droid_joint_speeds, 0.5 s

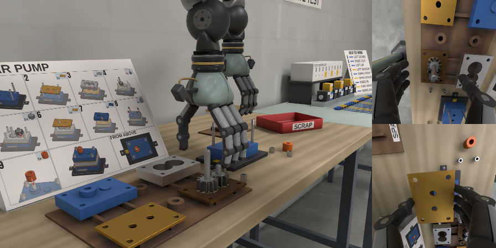R joints 87 14 -112 94 -67 -4 -10, 485 -41 133, 0 0 -100, -100 1 0, 78, tips 0 -49 145, 23 47 147, 0 47 147, -23 47 147. L joints 86 53 -123 127 -61 -23 -23, 344 250 105, 0 -1 -100, 100 -1 0, 103, tips 0 61 145, 23 -59 147, 0 -60 147, -23 -60 147. Torso joints 927. Base. Camera -32 737 287, 65 -73 -21, -75 -66 -1

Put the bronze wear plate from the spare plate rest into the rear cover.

[-0.05, -0.17, 0.05, 0.07, -0.06, -0.07, 0.23, 0.50, 0.000, 0.000, 0.000, 0.000, 0.000, 0.000, 0.000, 0.000, 0.000, 0.000, 0.000, 0.000, 0.00, 0.00, 0.00, 0.00, 0.00, 0.00, 0.00, 0.18, 0.000, 0.000, 0.000, 0.000, 0.000, 0.000, 0.000, 0.000, 0.000, 0.000, 0.000, 0.000, 0.000, 0.000, 0.000, 0.000]
